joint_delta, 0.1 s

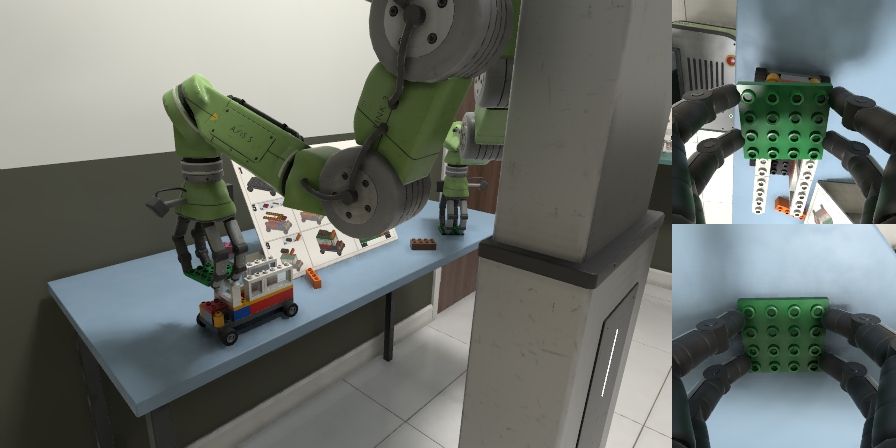R joints 50 0 37 52 34 -107 -150, 362 -532 19, 0 -1 -100, -70 71 -1, 52, tips 19 -34 147, 18 34 146, -18 34 147, -18 -34 147. L joints 10 -41 50 101 55 -142 -128, 332 245 128, 1 1 -100, 99 12 1, 58, tips 18 37 146, 18 -37 146, -18 -37 146, -18 37 146. Torso joints 757. Base. Camera -265 538 413, 69 -66 -31, -69 -72 0

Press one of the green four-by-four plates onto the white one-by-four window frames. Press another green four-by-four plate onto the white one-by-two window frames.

R500502497497499501499498t500501500i500499500m500500500r500501500 L453503498496494512509485t500485497i500523495m500523495r500478495 B500500500
